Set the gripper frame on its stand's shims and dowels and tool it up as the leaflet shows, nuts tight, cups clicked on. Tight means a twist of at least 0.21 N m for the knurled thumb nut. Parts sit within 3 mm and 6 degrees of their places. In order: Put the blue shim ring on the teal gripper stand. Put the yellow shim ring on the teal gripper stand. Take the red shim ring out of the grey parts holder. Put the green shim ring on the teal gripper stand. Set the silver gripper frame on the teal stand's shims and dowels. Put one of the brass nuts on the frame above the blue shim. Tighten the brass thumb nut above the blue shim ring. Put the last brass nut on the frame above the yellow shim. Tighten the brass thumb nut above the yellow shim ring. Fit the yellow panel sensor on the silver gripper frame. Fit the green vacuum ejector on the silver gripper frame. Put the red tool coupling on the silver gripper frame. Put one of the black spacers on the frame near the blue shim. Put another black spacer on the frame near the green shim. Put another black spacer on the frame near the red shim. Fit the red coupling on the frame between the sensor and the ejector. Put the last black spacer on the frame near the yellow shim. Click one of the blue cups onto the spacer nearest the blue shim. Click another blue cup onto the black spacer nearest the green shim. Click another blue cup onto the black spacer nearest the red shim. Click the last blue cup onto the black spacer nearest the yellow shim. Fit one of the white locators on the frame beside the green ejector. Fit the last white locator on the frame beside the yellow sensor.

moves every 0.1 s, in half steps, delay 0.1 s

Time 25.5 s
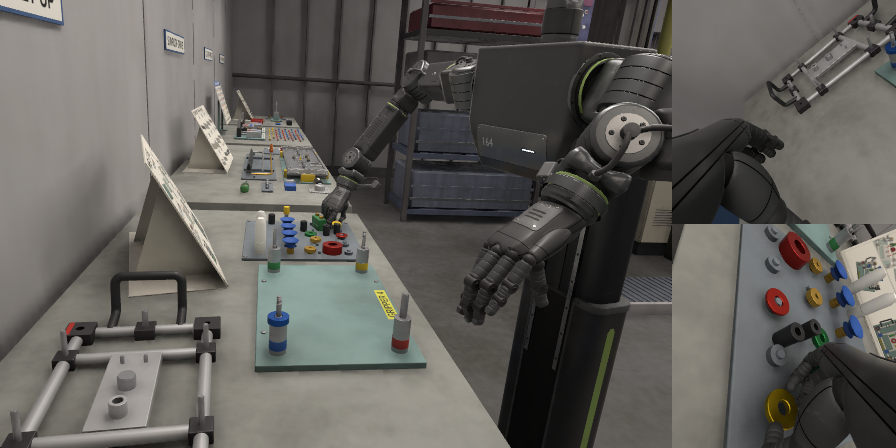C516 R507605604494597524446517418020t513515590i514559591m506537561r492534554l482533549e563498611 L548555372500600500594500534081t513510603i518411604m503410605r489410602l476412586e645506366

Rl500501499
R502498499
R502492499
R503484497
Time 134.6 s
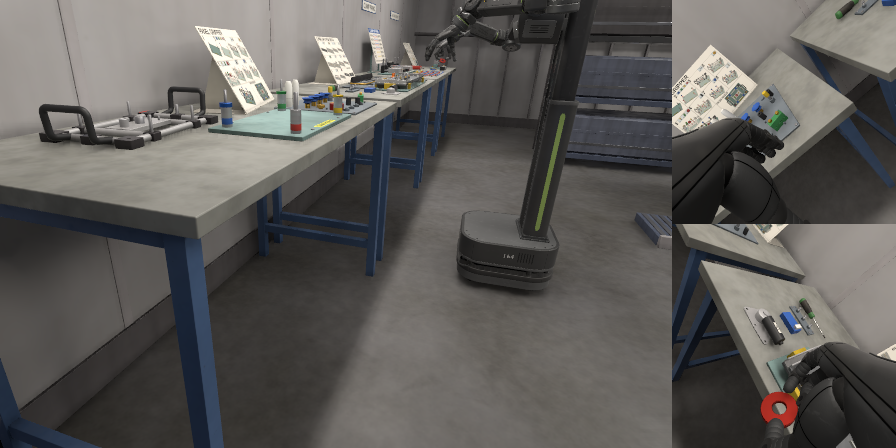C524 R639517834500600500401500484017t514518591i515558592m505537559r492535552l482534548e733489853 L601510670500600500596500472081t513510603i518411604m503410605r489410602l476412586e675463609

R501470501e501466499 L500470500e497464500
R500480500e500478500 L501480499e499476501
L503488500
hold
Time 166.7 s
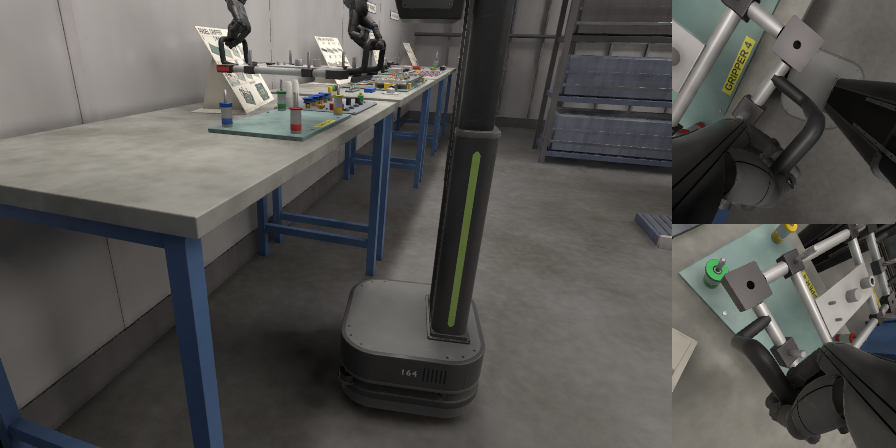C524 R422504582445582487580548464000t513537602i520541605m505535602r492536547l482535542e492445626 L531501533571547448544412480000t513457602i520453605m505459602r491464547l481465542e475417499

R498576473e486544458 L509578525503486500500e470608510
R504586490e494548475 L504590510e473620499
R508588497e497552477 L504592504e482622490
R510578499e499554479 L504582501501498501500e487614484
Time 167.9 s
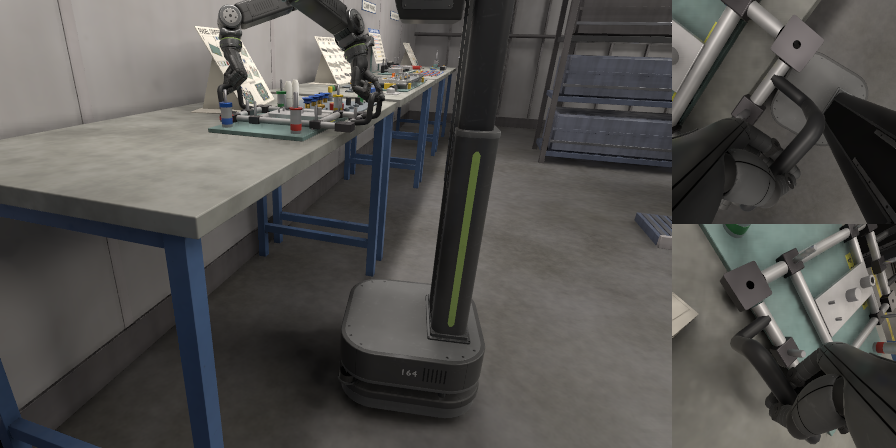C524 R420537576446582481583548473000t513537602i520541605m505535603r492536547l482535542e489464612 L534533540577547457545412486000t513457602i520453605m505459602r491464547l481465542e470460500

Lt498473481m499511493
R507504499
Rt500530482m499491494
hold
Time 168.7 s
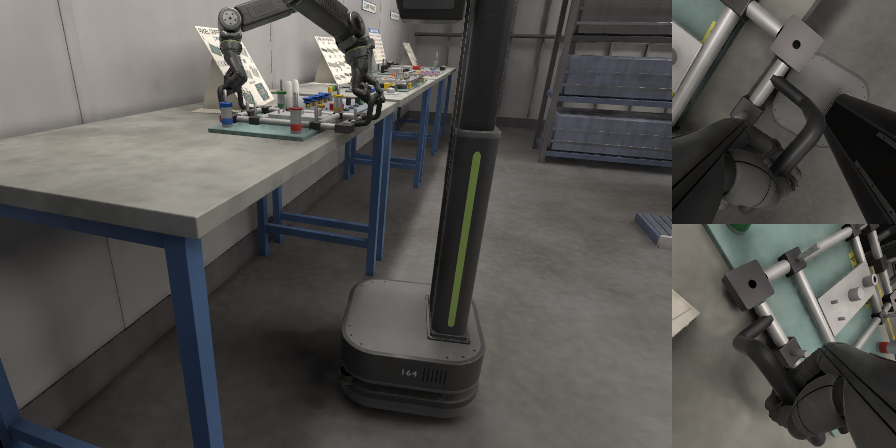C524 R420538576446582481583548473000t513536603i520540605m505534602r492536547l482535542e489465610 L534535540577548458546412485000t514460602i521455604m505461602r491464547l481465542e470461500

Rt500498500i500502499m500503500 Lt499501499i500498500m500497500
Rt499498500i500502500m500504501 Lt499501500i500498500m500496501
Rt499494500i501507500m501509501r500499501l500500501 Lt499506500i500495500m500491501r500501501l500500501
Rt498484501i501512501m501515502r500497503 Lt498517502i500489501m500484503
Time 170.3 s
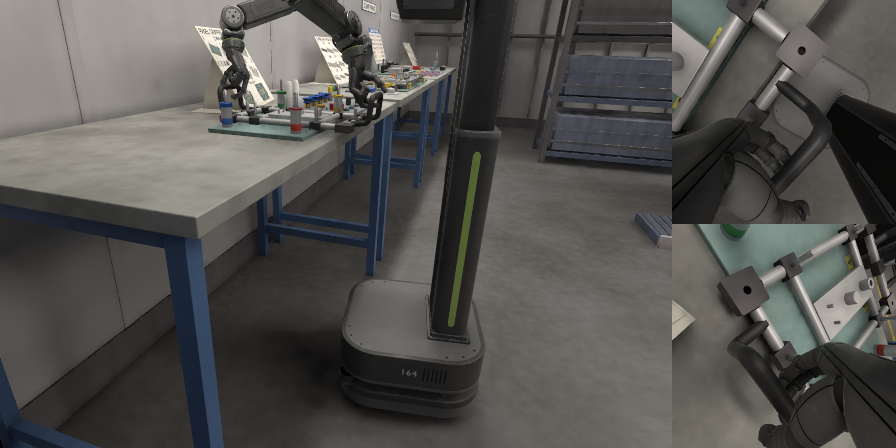C524 R422536576446582481583548473032t512517605i520561605m506562605r492534555l482533550e490463615 L531534541577547457546412485032t513483605i520439606m505438605r491466555l482467549e469459500

R531458514501510501500t500498500i500503500m500502500 L468474513500506500500t500503500i500497500m500498501
R535468521503522503500t500497500m500503500 L472478497501516501500m500497501l500501501
R541474530504532504500e521466558 L470478482501526504500
R550480535504540504500e529460562 L465480468501536504500m500499500e496460493
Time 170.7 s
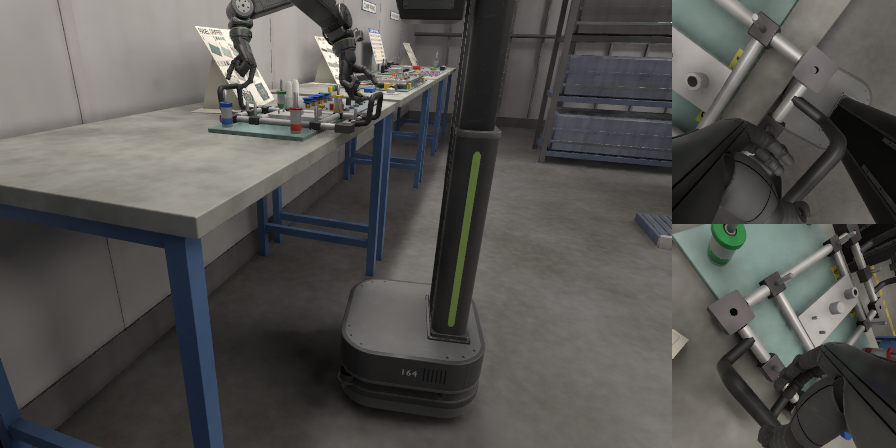C524 R427529579444582485581550469035t512516605i520563605m506563605r492534555l482533550e492457625 L525529543575548455545412483035t512485605i520437606m505437606r491466555l482467550e469456499

R555484538506544503500 L460482461503542503500e496444496
R560486539506546503500 L453486456503544503500
R561488538507546501500 L452488458503546503500
R561490535507546501500 L450488456503546503500
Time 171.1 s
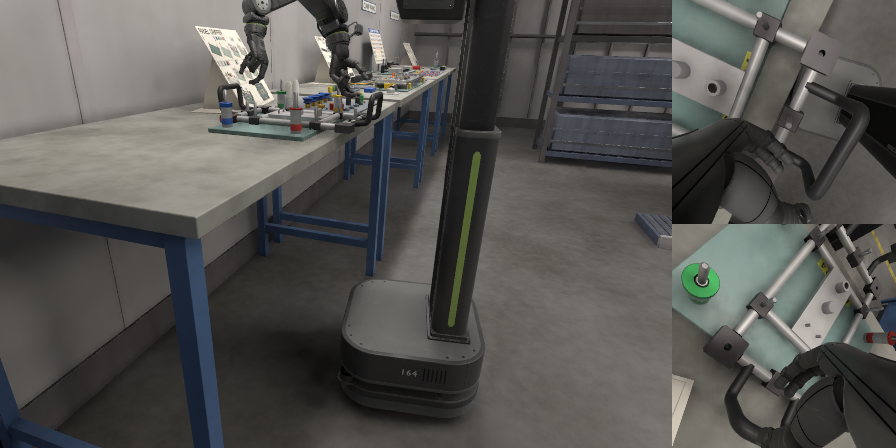C524 R437525587440580505567554449038t512514605i520564605m506565605r492534555l482533550e500448639 L516526536560550438541414470037t512486605i520436606m505436606r491466555l482468550e468446496

R561492532507546501500 L449488458503546503500e500466480
R561492529507548501500 L448490459503546503500e500468477
R562492528507548501500 L448490462503546503500e501468479
R564492527507548501500 L446490466503546503500e504458490
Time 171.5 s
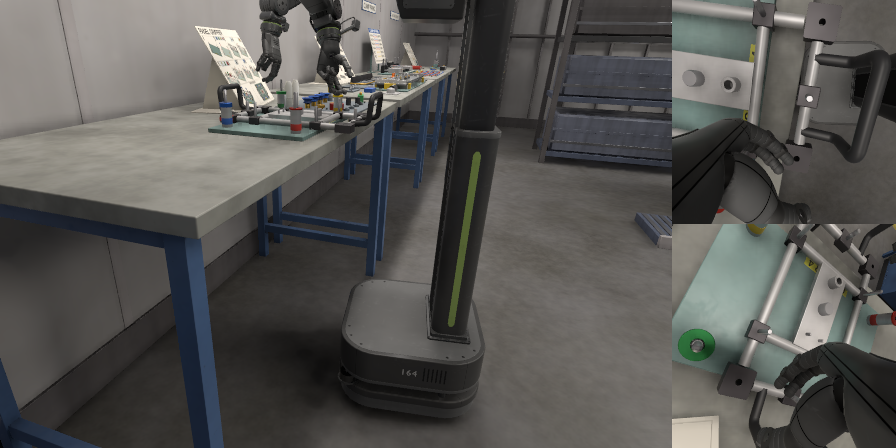C524 R446524593443579523552557436038t512514605i520564605m506565605r492534555l482533550e504444644 L507524529543552426534415459037t512486605i520436606m505436606r491466555l482468550e468442494

R565492525508546500500 L443490466503546503500e506452491
R567494521508546500500 L442492468503546503500e506458489
R567496518508548500500 L443492469503546503500
R567494515507548499500 L440492472504546501500
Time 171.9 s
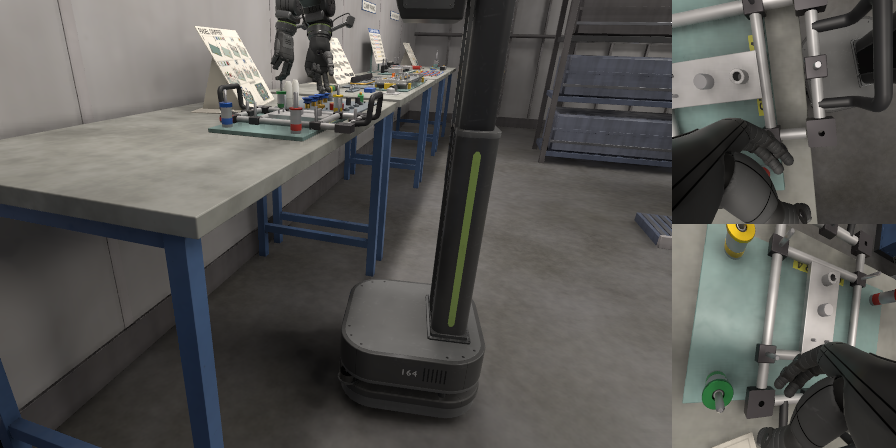C524 R457523599451577542532560427038t512514605i520564605m506565605r492534555l482533550e508441649 L497523523521554418522416450037t512486605i520436606m505436606r491466555l482468550e469435491

R567494512508548497500 L438492475504546501500
R568496508508548497500 L438494478504546501500
R569496504508548497500 L438494480504546501500
R569498498508546497500 L436494488504548501500
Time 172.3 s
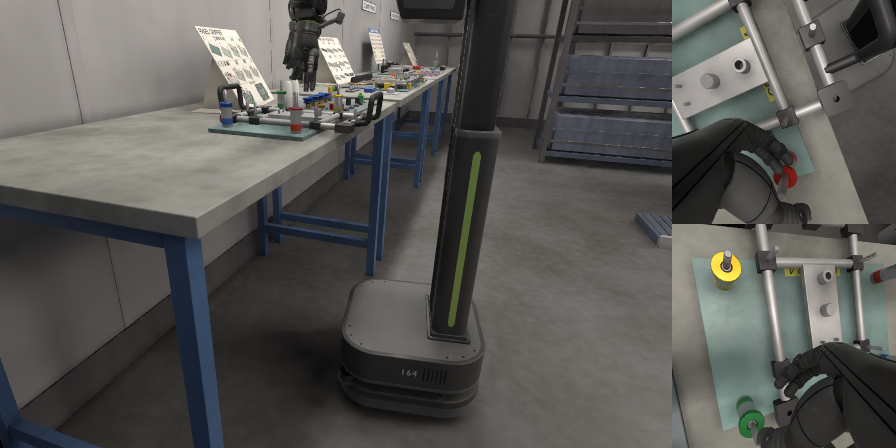C524 R469522602466575557511564424038t512514605i520564605m506565605r492534555l482533550e511440651 L485522519497556417508418444037t512486605i520436606m505436606r491466555l482468550e470431486

R569496493508546497500e491496492 L435494492504546501500
R568498488508546497500e486500486 L436494496504546501500
R568498483507548496500 L435494500504546501500e503502475
R566500476508548494500e474502477 L436496507506546500500e503500480
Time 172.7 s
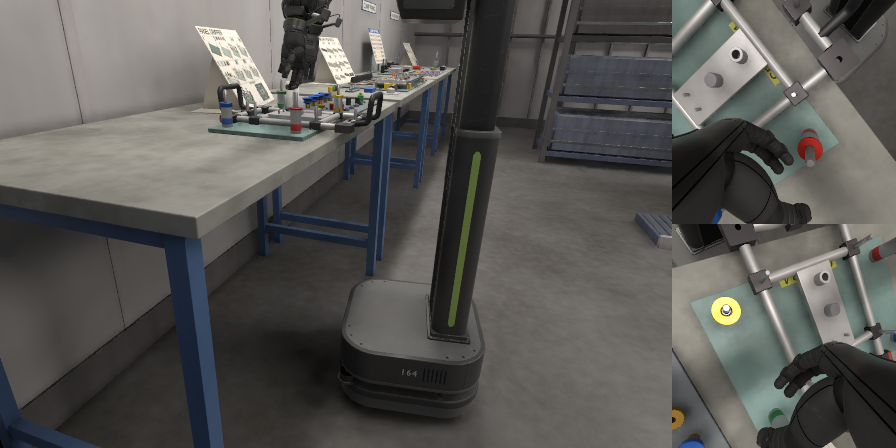C524 R483522601487571569488568427038t512514605i520564605m506565605r492534555l482533550e510440650 L471521517472559424490419442037t512486605i520436606m505436606r491466555l482468550e471429480

R564500470508548494500e466488463 L436496513504546499500e500504486
R559500466508546494500e457472449 L438496517504546499500e500500494
R556500463506546494500e457472446 L439496524503546500500e499512493
R555500459506548494500e457472441 L444498531503546500500e496522490
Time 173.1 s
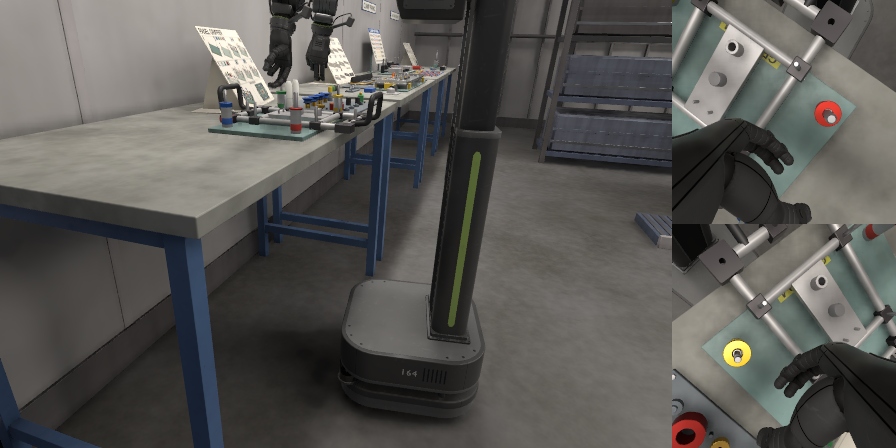C524 R493522597506569572472571435038t512514605i520564605m506565605r492534555l482533550e505439645 L460521520455561434475421444037t512486605i520436606m505436606r491466555l482468550e471430478

R554500455506548494500e459480439 L446498534504546499500
R549502450504548493500e460482435 L449500540504546499500
R546502447504548493500e464490439 L452500543504546499500
R542504446504548493500e469502446 L456500547504546499500
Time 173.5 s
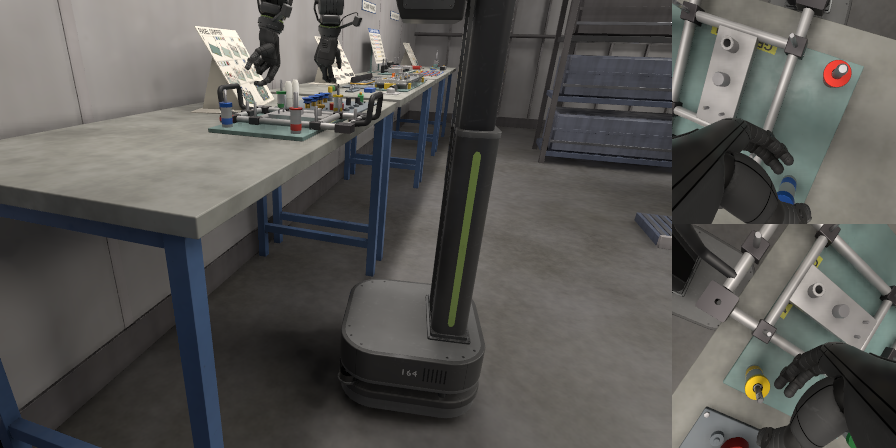C524 R503522590529566570458574448038t512514605i520564605m506565605r492534555l482533550e498434635 L450521526440563450459422452037t512486605i520436606m505436606r491466555l482468550e470433478

R541504445504546493500e472510452 L459500550504548499500
R537504443503546492500e474504446 L461500554504548499500
R535504442503548492500e477500446 L463502557504546499500
R531506440503548492500 L466502557504546499500
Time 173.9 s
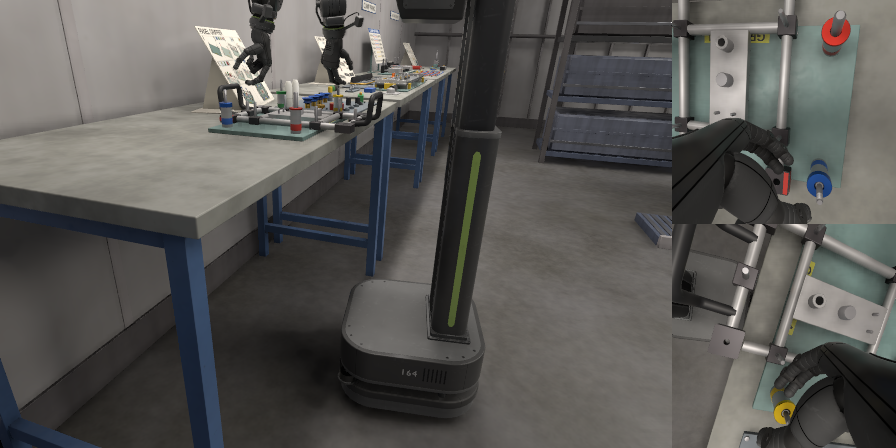C524 R511523580550562560449577463038t512514605i520564605m506565605r492534555l482533550e493435625 L441521535430564470446424464037t512486605i520436606m505436606r491466555l482468550e469434482

R529506439501548493500 L469504557503546497500
R528506438501546493500 L472502560503546497500
R527506439501546493500e489540480 L475504562503546497500
R524508439500546492500 L478504562503546497500
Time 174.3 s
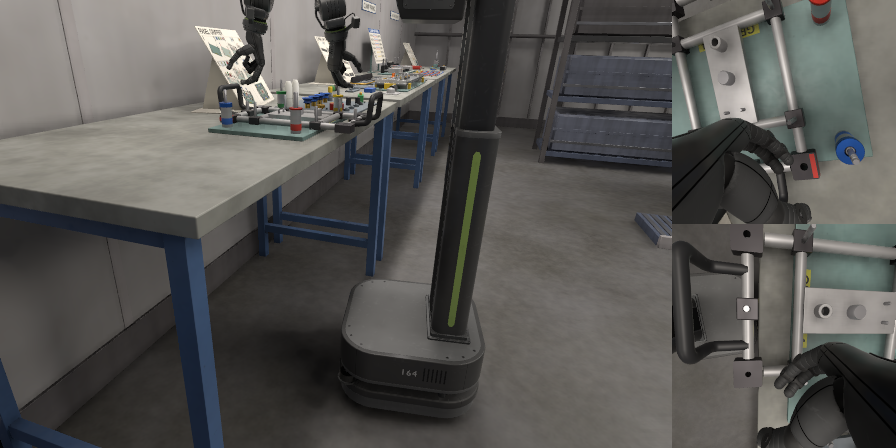C524 R516524569568558544444580480038t512514605i520564605m506565605r492534555l482533550e489437617 L435522546426566491436426479037t512486605i520436606m505436606r491466555l482468550e469438486

R522508438500548492500 L478506562503546497500
R520510438499548493500 L480508562503546497500
R520510438500548492500 L482508564501546499500
R518512436499546493500 L485510564501548499500
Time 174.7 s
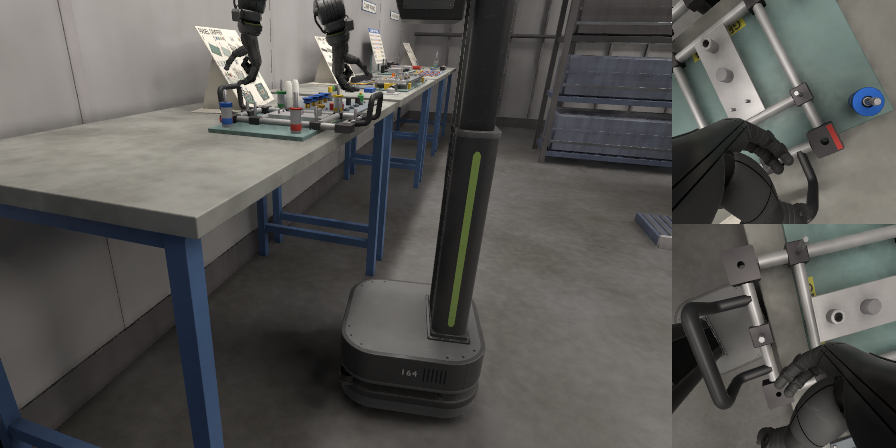C524 R520525557581554523445583497038t512514605i520564605m506565605r492534555l482533550e488444613 L431523558428568512431428496037t512486605i520436606m505436606r491466555l482468550e468443492

R517514438499546493500 L486514562501546499500
R513518448497542494500e500542494 L490518552500540497500
R510520459497536494500e504552504 L493520541500534497500
R510518473e506548508 L494518528501522499500
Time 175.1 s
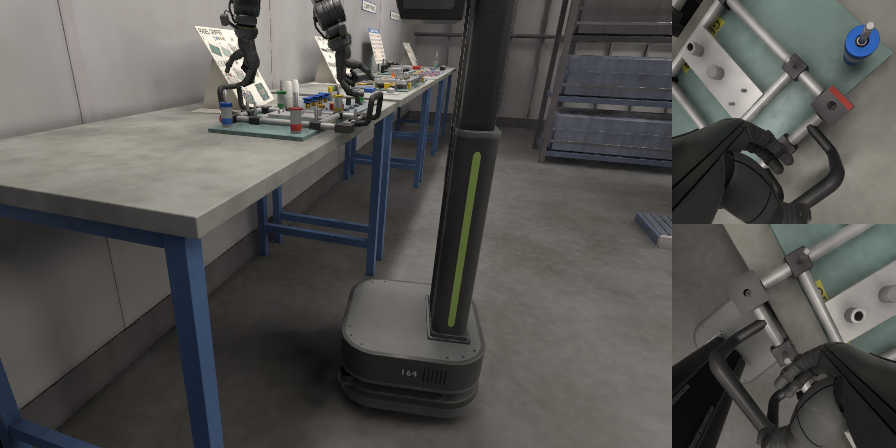C524 R523528545586550497450586512038t512514605i520564605m506565605r492534555l482533550e487452611 L428526570436570533431429517037t512486605i520436606m505436606r491466555l482468550e469451501

R513512487499510499500e504532504 L494514517
R511506494500504500500e501512501
L500502500
hold
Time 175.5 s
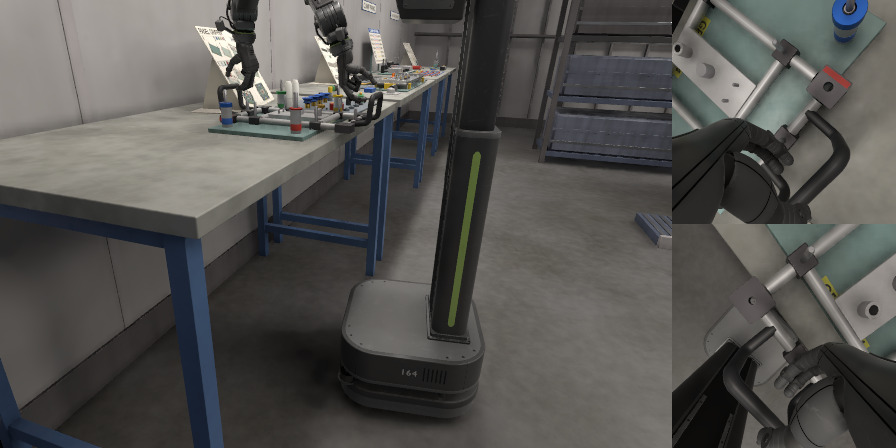C524 R525530542587549491452587515038t512514605i520564605m506565605r492534555l482533550e487456611 L427529574439570538432430521037t512486605i520436606m505436606r491466555l482468550e469453504

hold
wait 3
R501500501
R503500503 L501498501
hold
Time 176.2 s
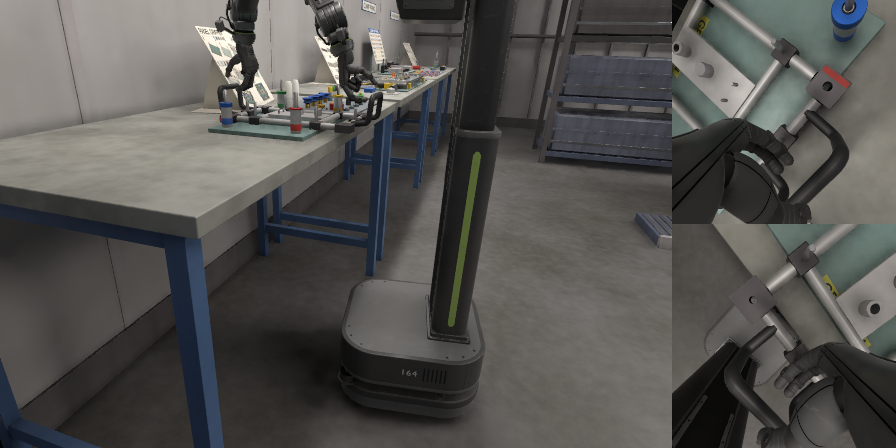C524 R525530542587549491453587515038t512514605i520564605m506565605r492534555l482533550e487456611 L427529573439570538432429521037t512486605i520436606m505436606r491466555l482468550e469453503

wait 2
R501500499
hold
R506502500 L501502501
R513508501 L496508507
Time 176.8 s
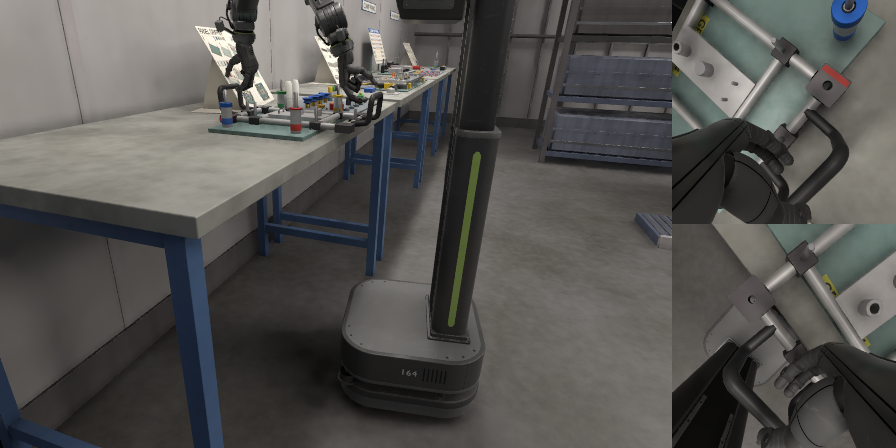C524 R525530542587549491452587515038t512514605i520564605m506565605r492534555l482533550e488456611 L426529574439570538432429521037t512486605i520436606m505436606r491466555l482468550e469453504

R521512501 L489516511
R528516500e507536507 L483522514
R533518498t500506500i500495500m500495500e509542506 L480526514t500494500i500506500m500506500
R534518497e508538503 L479526516e516544538
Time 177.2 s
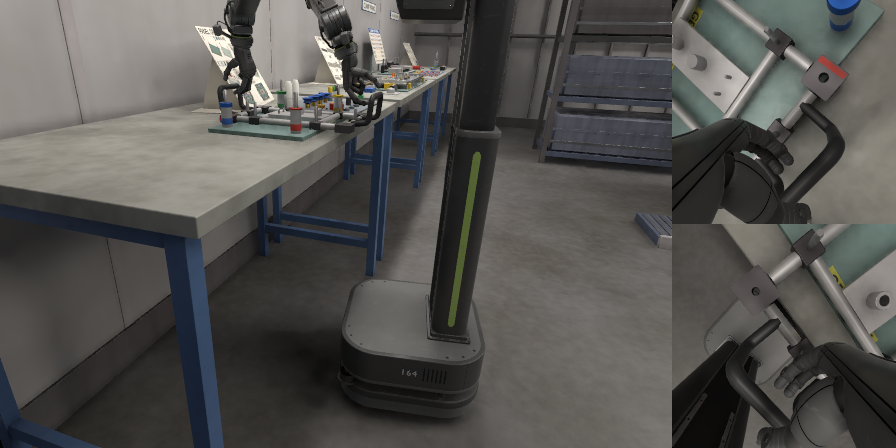C524 R528532543587549491453587515037t512514605i520564605m506565605r492534555l482533550e488458611 L424532576439570538432430521037t512486605i520436606m505436606r491466555l482468550e470456507

R531516497t500506500i500495500m500494500 L480524514i500506500m500506500e519546535
R525512497t500505500i500495500m500494500 L484520510t500495500i500506500m500506500e519540530
R517508497t500504500i500495500m500494500 L492512506t500496500i500506500m500506500e513526521
Rt500504500i500495500m500494500 Lt500496500i500506500m500506500
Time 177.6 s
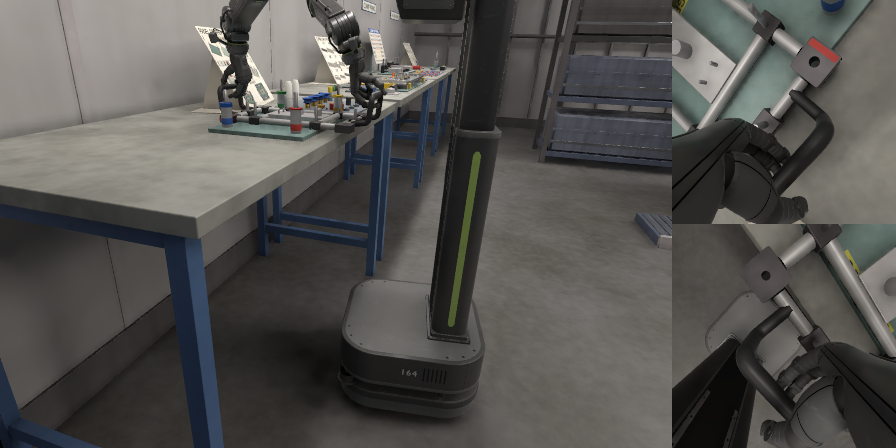C524 R533535542587549491453587515022t512522605i520557605m506556606r492534555l482533550e489464610 L420536578439570538432430521021t513478605i520445606m505445606r491466555l482468550e473464514

Rt500504500i500495500m500494500 Lt500495500i500507500m500506500
Rt500504500i500495500m500494500 L501498499t500495500i500506500m500506500
Rt500505500i500495500m500494500 Lt500495500i500507500m500506500
Rt500505500i500494500m500494500 Lt500495500i500507500m500506500
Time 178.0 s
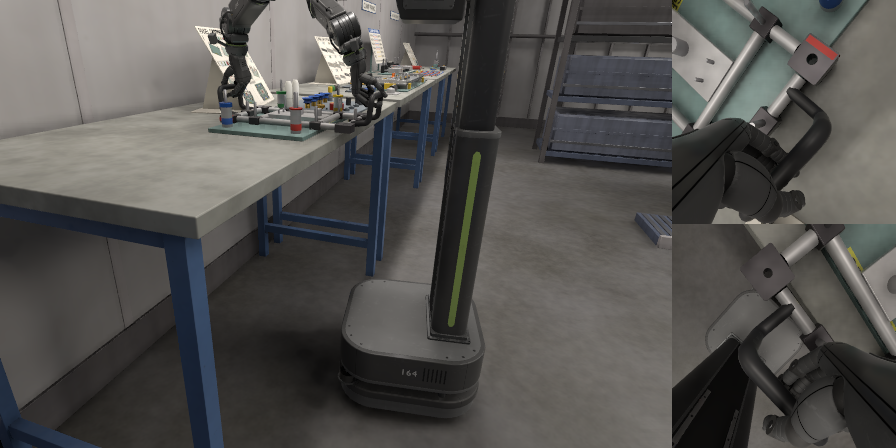C524 R533536542587549491453587515012t513526605i520552605m506550606r492534555l482533550e489465610 L420537578439570538432430521010t513474605i520451606m505451606r491466555l482468550e474464514

Rt500505500i500494500m500494500 Lt500495500i500506499m500506499
Rt500505500i500494500m500494500 Lt500495500
Rt500505500i500494500 Lt500495499
R503494500t500504499i499497499m500498499 L504494499t500498500
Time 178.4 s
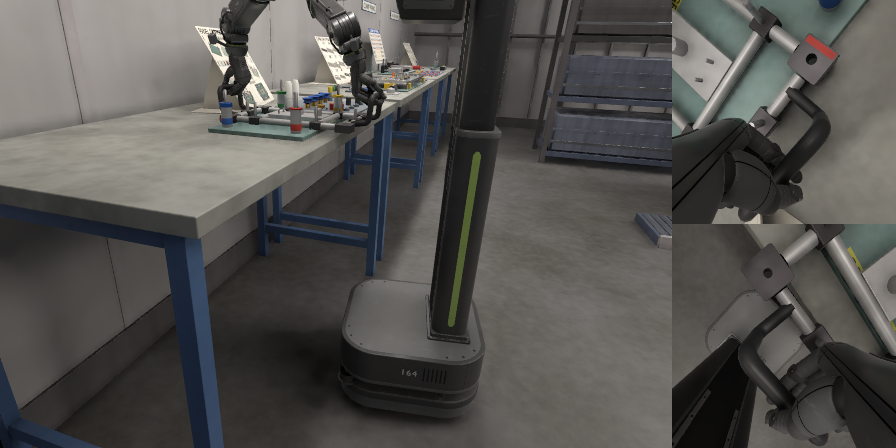C524 R533535542587549491453587515001t513531605i520545606m506543606r492534555l482533550e489465610 L420537578439570538432429521000t513469605i520457605m505457605r491466555l482468550e474464514

R503486500t502518493i497492496m499493495r500500499l501500499 L504486499t502483493i498508497m500507496r500500499l501500498
R503474500t504531482i495484491m498486490r500500497l501500498 L504472499t504470483i495516492m499514491r500500497e496496493
R501462499t506536475i494479487m498483487 L504460499t506462474i493522488m498517488
R501444499t504531478i494476486m498482487l501500498 L506440497t504467478i492524486l501500498
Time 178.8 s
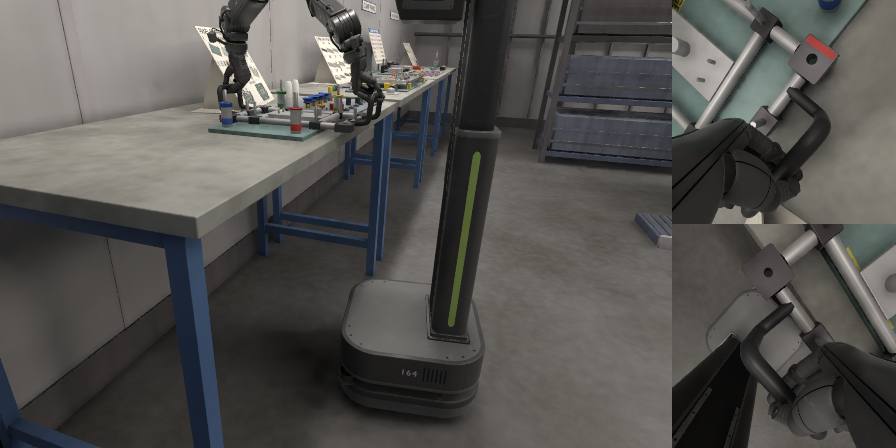C524 R534533542587549491453587515000t514539602i520545605m505540603r492534553l482533548e488463610 L419534579439570538432430521000t514461602i521456606m505463602r491467553l482467549e473464513

R501426499t504529480i494477487m498483488r500500498l501500498 L507422496t504470480i492525486r500500498l501500498
R501412499t504528481i494478488r500500498 L510406496i492525485m499512492r500500498
R500402497m498485490r500500498l500500498 L508396497i492524486r500500498l500500498e487442487
R499398499r500500498l500500498 L507394496e490438487
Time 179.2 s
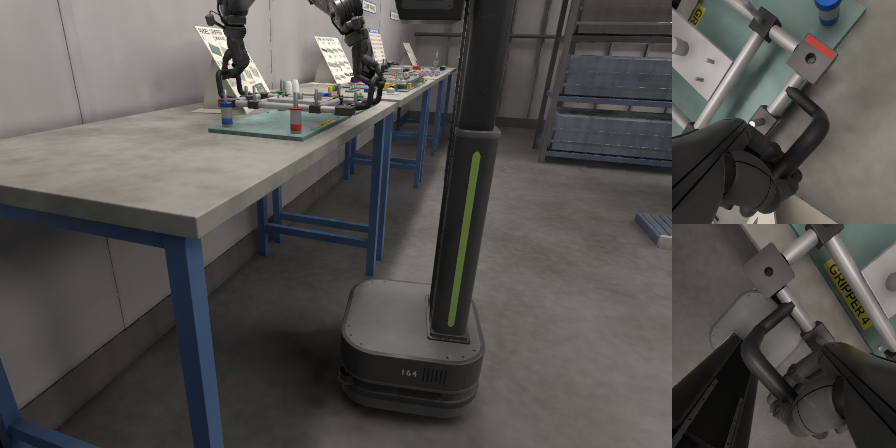C524 R534520542587549490452587515000t514539602i520544605m505539603r492533551l483533546e488455612 L419521578439569538432429521000t514461602i520457605m504464601r492467551l483467546e471456509

R499396501 L506392494m499511492r500500498l500500498
R501408518500490500500t503528481r500500498e506408517 L501404479500492500500
R507430547500476500500e513400524 L494426455499478501500
R506456571500464500500e520402537 L487452431499464501500t503471481r500499498l500499499
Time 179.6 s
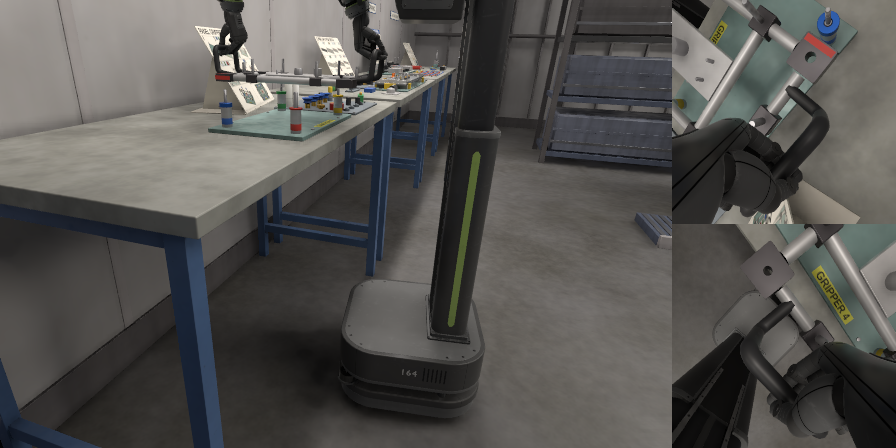C524 R534505545587549495452587513000t514539602i520544605m505539603r492533549l483533544e488441614 L418506575437569535432429518000t514461602i521457605m504464601r492467549l482467545e469447505

R503476585500456500500r500501499l500501499e526416542 L486472415500456500500
R496488592500454500500e531424539 L490484408500454500500
R492492593500452500500e533436544 L497490407499452499500
R485492595500452500500e537440542 L502490407499452499500
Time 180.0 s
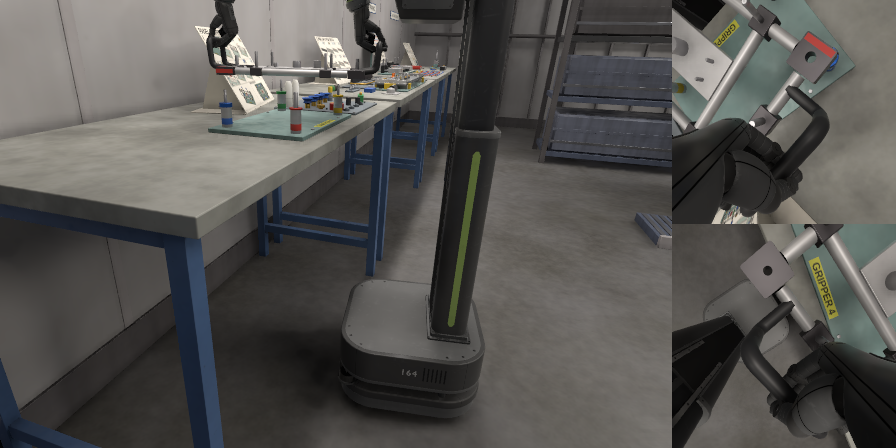C524 R535502562585549517450587500000t514539602i520544605m505539603r492534548l482534544e493428621 L414504560430569517430429499000t514462602i521457605m504464601r492466548l482466544e468444494

R481492593501452501500r499501499l500501499e537454548 L510490408499452499500i492525485m499510493r500499499l500499499
R473494592501452501500e537458548 L517490409500452500500
R466494591501452501500t502528482e540458542 L524490411500452500500
R459494589500450500500e541454535 L529490414500452500500
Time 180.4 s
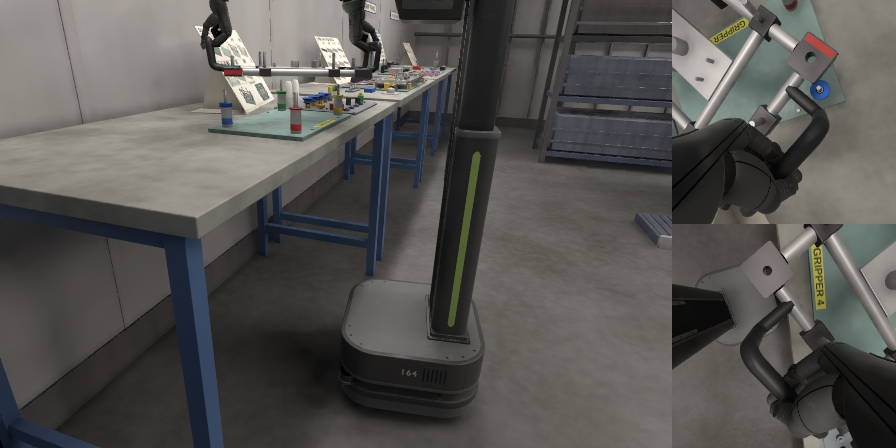C524 R531502577579549538452587488000t514539602i520544605m505539603r491535547l482535543e497422627 L415504546428569499432429481000t514461602i520457605m504464601r492465547l482466543e468442484

R454494586501450501500e541452530 L536492415499454499500
R447492582500450503500e540464534 L541490419499454499500r500499500l500499500
R442492578500452503500e537480537 L546490422499452499500e517476443
R437494575500452503500e534482531 L552492428501452499500e518474448
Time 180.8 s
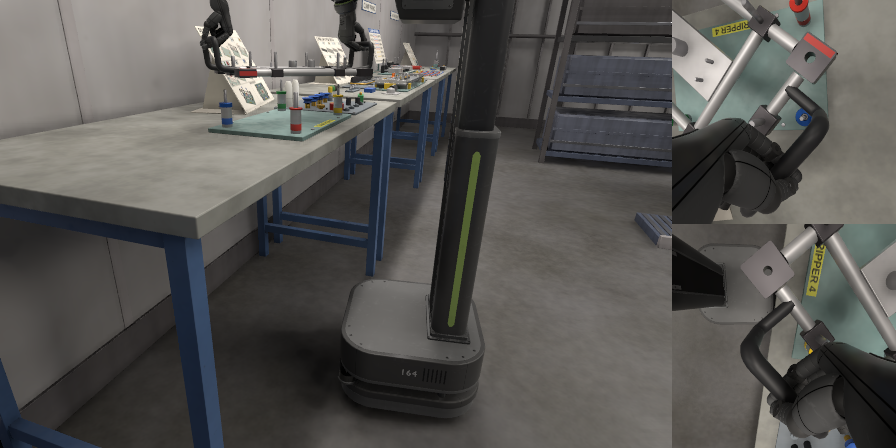C524 R522502593565549558457587474000t514539602i520544605m505539603r491535547l482535543e504415633 L420504530431569479440429464000t514461602i520457605m505464601r492465547l482465543e470440472

R432494574501452501500e531474517 L558492433501452499500e520472449
R427494568501450501500e526476511 L563490436500452500500t502472482i492526484e521466456
R421492563501450501500t501527483i494477487m498484489r500501499e521486513 L566490439499452499500e520466460
R417492555500450503500e517496517 L572490445499452499500e521474462
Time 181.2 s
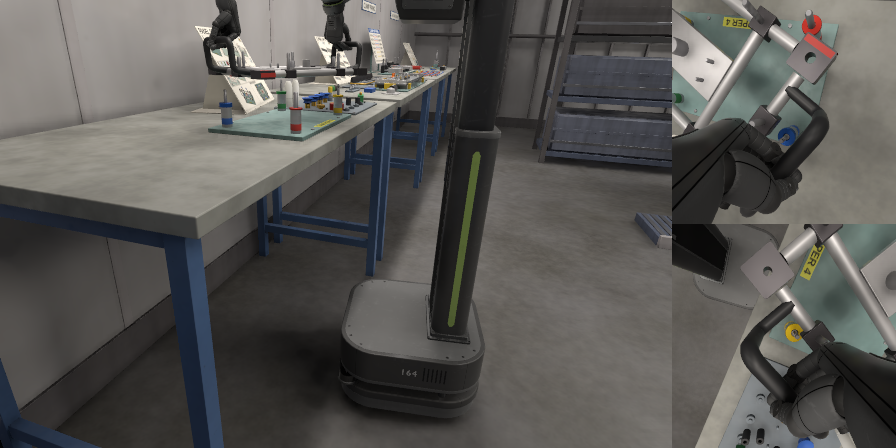C524 R508502608543549576468587462000t514539602i520544605m505538603r491535547l482535543e511412639 L430504516441569459455429446000t513461602i520457605m504464601r492464547l481464543e475434461

R414492553499450501500e513502516 L575492450500452497500e521484462
R412494546499452501500 L578492459501452499500
R411496539500452503500 L578494464501454499500
R425500527500460503500 L566498473500462500500e514482483
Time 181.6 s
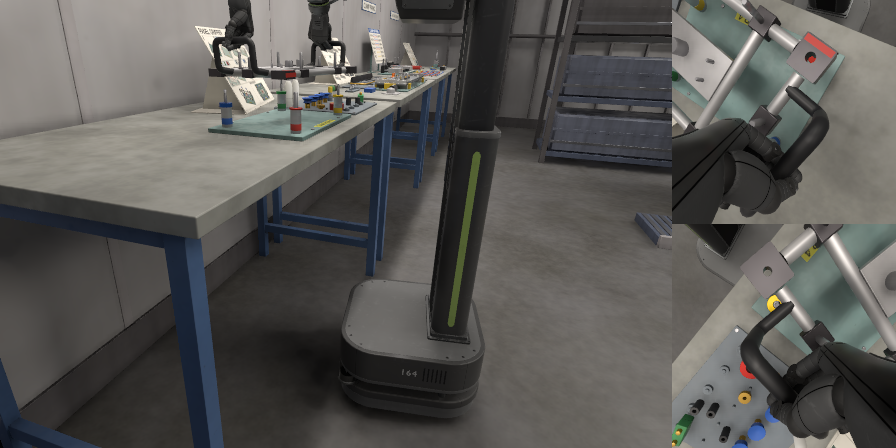C524 R494503616524549584478587455000t513539602i520544605m505538603r491536547l482535542e513412641 L441504508453570446469429436000t513462602i520457605m504464601r492464547l481464543e478432455

R451508516501472501500 L548506486499474499500e504480501
R475510506e490520501 L528508494499486499500e496484510
L516500501e497492508
R499494496499496501500 Le499496504
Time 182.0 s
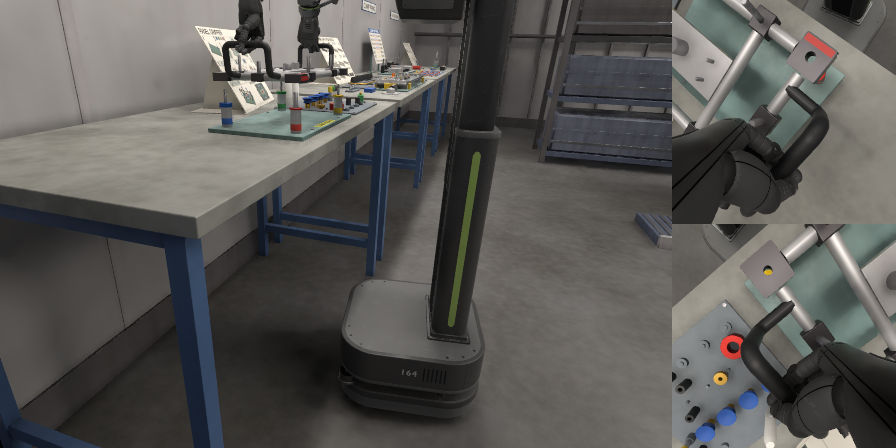C524 R485505620511549587485587453000t513539602i520544604m505538603r491536547l482535542e511415642 L448506505462569439478429433000t513461602i520457605m504464601r492464547l481464543e480430453

Rt500527483
Lt501473483i492526483
R503492494
R503496494500500503500 L506494503501500501500
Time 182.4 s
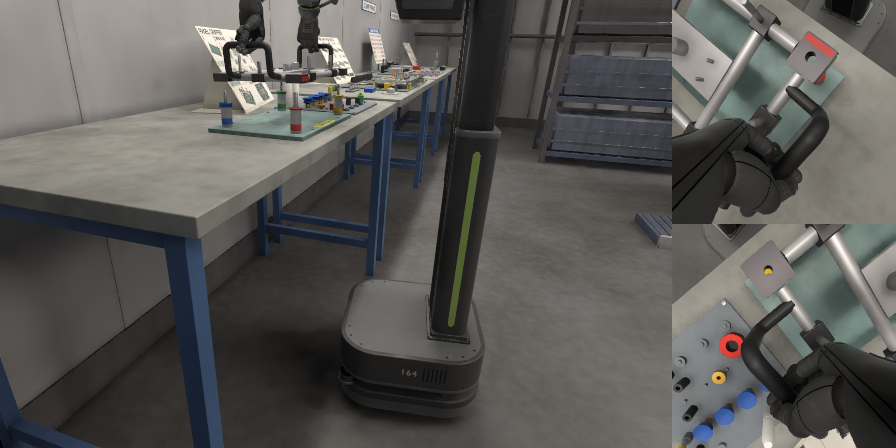C524 R485505620510549587485587453000t513539602i520544604m505538603r491536547l482535542e512415642 L448506505462570439479429433000t513462602i520458605m504464601r492464547l481464543e480429453

R506504494501502504500 L504502504503500503500
R507510493500502506500 L501508504501502504500
R507514493 L503512503
R506512494500500503500t499526484 L504510504
